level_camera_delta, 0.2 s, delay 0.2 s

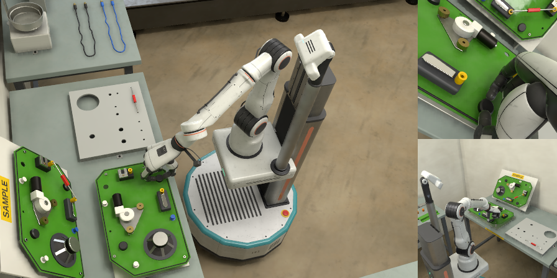R -52 1572 950, 0 100 0, -96 0 -29, 12, tips 24 42 155, 25 88 158, 9 64 89, -15 61 80, -32 59 73. Base. Camera 1601, 8 80 59, 100 -9 0

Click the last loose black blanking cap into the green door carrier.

R501509501500500500488t502519492i503483492m500500500r499500499l501500500 B500500500
